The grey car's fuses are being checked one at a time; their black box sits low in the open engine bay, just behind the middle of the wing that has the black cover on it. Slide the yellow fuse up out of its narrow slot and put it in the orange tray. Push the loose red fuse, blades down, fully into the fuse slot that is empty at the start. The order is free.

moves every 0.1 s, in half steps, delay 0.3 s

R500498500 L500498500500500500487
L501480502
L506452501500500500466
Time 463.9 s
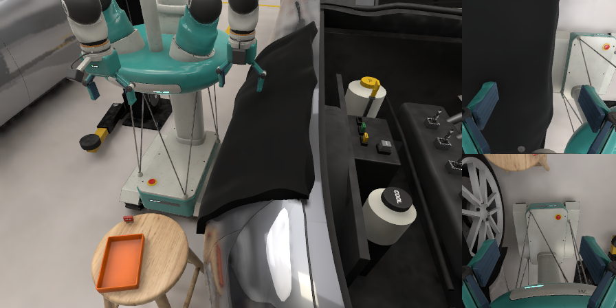C543 R423600407500600500402500521096e389500455 L508599423500600500402500521096e511487471

L518428504
L534416506498500501461
L555418509496500501500
L573426513494500501477
L587442514493500503500
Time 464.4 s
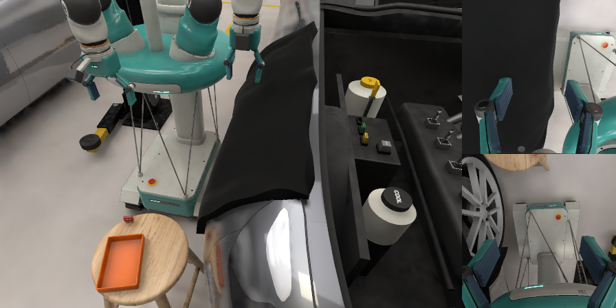C543 R423600407500600500402500521096e389500455 L511587423500600500402500521060e510484478

L596458512491500502500
L600472511492500500500
L603482516492500500500
L603490518492500500500
L601498516492500500500
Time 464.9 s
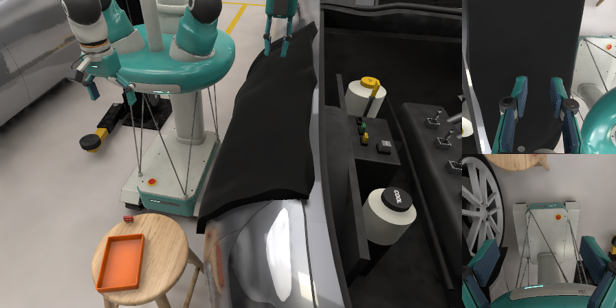C543 R423600407500600500402500521096e389500455 L533571427498600492402499521030e506482489

L600506513492500500500
L602512514492500500500
L604518514494500501500
L602526512492498500500
L600534513492498500500
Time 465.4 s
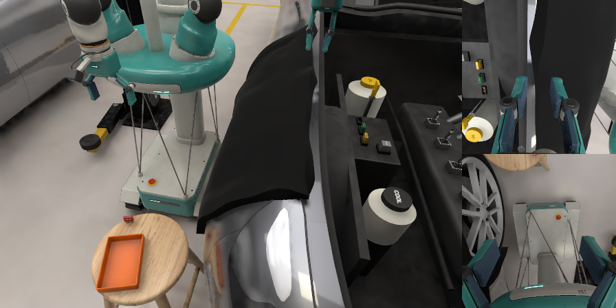C543 R423600407500600500402500521096e389500455 L561571431496599484402500522030e511484482

L597540515492500500500
L595546514492500500500
L596554512492498500500
L592558511492498500500
L587560514491500502500
